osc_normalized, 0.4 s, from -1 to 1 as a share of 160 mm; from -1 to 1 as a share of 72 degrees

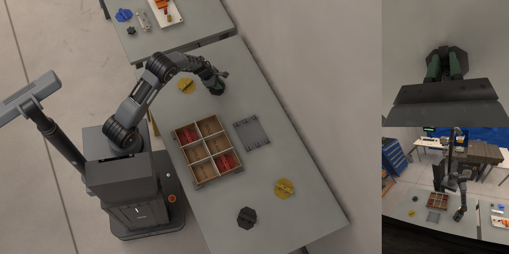R 326 -489 26, -19 -55 -82, -94 33 0, 20. Base. Camera -542 -162 1613, 38 -8 -92, -18 -98 2

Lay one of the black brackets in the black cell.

[-0.025, 0.006, 0.140, 0.001, 0.001, -0.006, 1.00, 0.000, 0.000, 0.000]
